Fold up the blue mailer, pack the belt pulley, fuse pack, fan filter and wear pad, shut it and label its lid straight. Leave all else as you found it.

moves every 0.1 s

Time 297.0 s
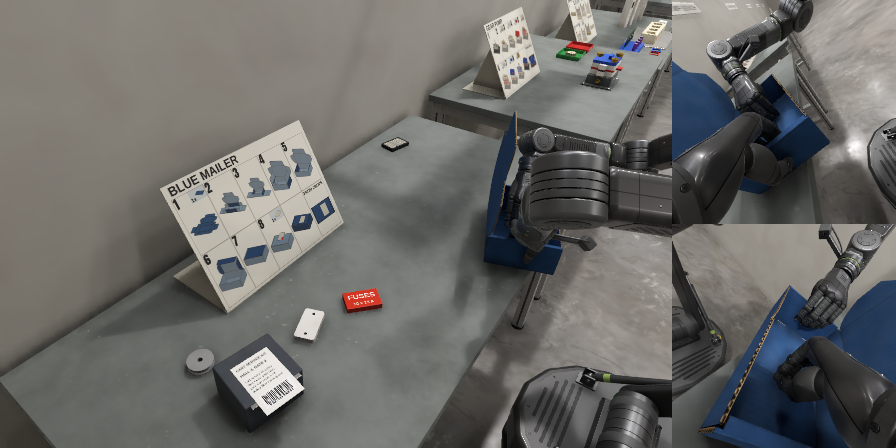C537 R626690502496599490465489407000t514545623i522550625m505549625r487551622l472589609e708658534 L614683462508598516461518410012t515463623i520435624m504436624r488437620l472433609e577587383

hold
hold
hold
hold
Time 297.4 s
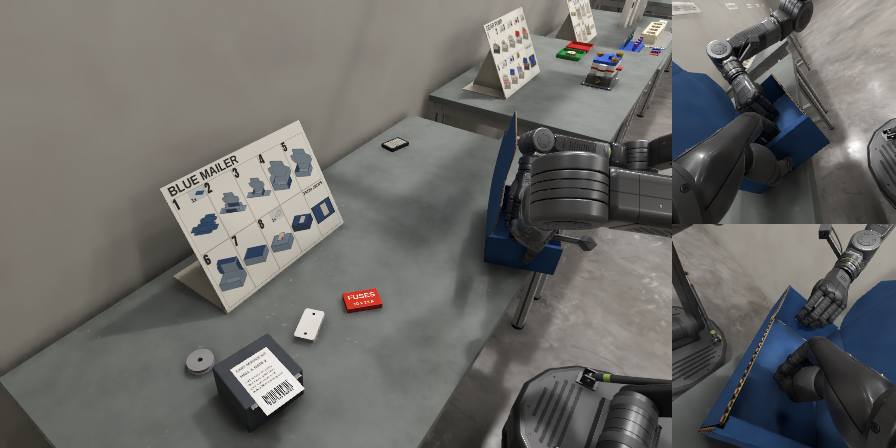C537 R626690502496599490465489407000t514545623i522550625m505549625r487551622l472589609e708657534 L614683462508598516461518410011t515462623i520435624m504436623r488438620l472433609e577587383

Lt506464480m500507497
hold
hold
hold
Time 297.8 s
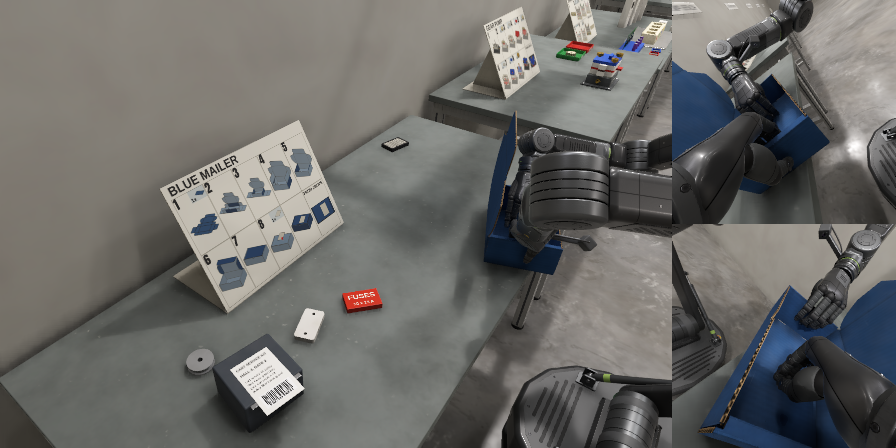C537 R626690502496599490465489407000t514545623i522550625m505549625r487551622l472589609e708657534 L614683462508598516461518410011t515462623i520436624m503437623r488438620l472433609e577587383

hold
hold
hold
hold
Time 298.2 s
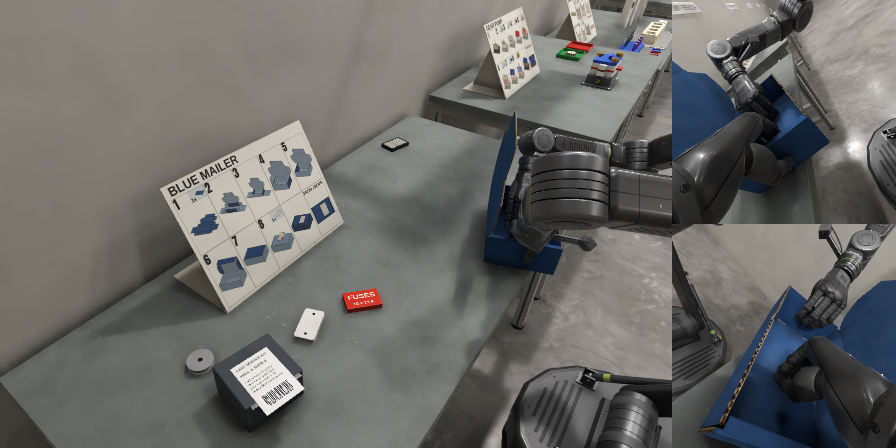C537 R626690502496599490465489407000t514545623i522550625m505549625r487551622l472589609e708657534 L614683462508598515461518410010t515462623i520436624m503437623r488438620l472433609e577587383

hold
hold
hold
hold
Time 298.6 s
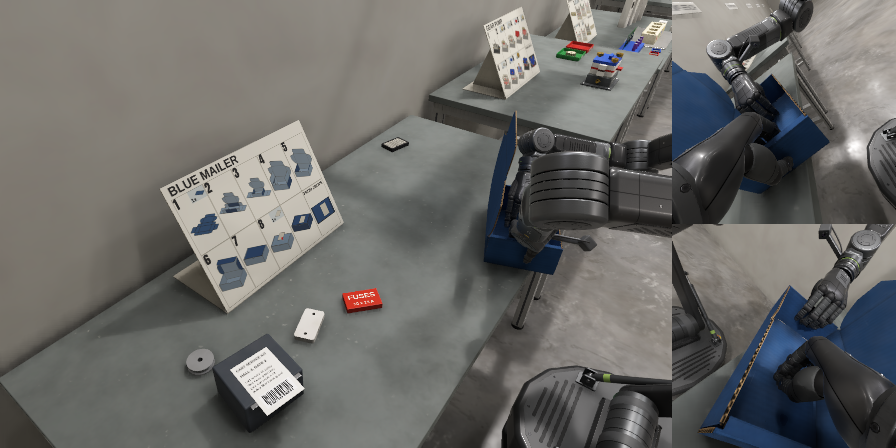C537 R626690502496599490465489407000t514545623i522550625m505549625r487551622l472589609e708657534 L614683462508598515461518410010t514462623i520436624m503437623r488438620l472433609e577587383

hold
hold
Lt507465481i500518493m501505499r500504499
hold
